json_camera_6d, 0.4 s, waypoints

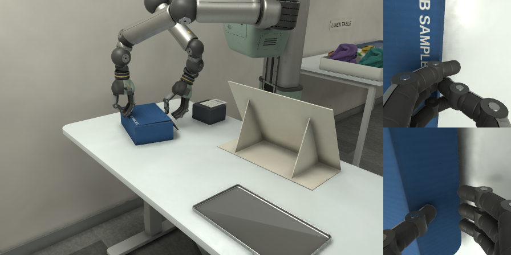R -88 -66 1556, -44 88 18, 81 30 50, 25, tips 0 -22 145, 23 21 147, 0 21 147, -23 21 147. L -281 -62 1470, -2 92 38, -92 13 -37, 0, tips 0 -1 141, 23 5 143, 0 -10 149, -23 3 143. Base. Camera 1361, 2 -92 -38
{"right": {"position": [-0.088, -0.066, 1.556], "rotation": [-0.391, -0.365, 0.845, 0.810, 0.300, 0.504], "gripper": 0.025, "thumb": [0.000, -0.022, 0.145], "index": [0.023, 0.021, 0.147], "middle": [0.000, 0.021, 0.147], "ring": [-0.023, 0.021, 0.147]}, "left": {"position": [-0.281, -0.062, 1.470], "rotation": [0.391, 0.358, -0.848, -0.920, 0.134, -0.368], "gripper": 0.000, "thumb": [0.000, -0.001, 0.141], "index": [0.023, 0.005, 0.143], "middle": [0.000, -0.010, 0.149], "ring": [-0.023, 0.003, 0.143]}, "base": [0.000, 0.000, 0.000]}

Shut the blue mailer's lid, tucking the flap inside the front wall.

{"right": {"position": [-0.096, -0.074, 1.550], "rotation": [-0.389, -0.366, 0.846, 0.809, 0.303, 0.503], "gripper": 0.035, "thumb": [0.000, -0.032, 0.147], "index": [0.023, 0.021, 0.146], "middle": [0.000, 0.021, 0.147], "ring": [-0.023, 0.021, 0.147]}, "left": {"position": [-0.279, -0.057, 1.472], "rotation": [0.390, 0.355, -0.850, -0.921, 0.135, -0.366], "gripper": 0.000, "thumb": [0.000, -0.010, 0.136], "index": [0.023, 0.005, 0.143], "middle": [0.000, 0.005, 0.142], "ring": [-0.023, 0.003, 0.143]}, "base": [0.000, 0.000, 0.000]}
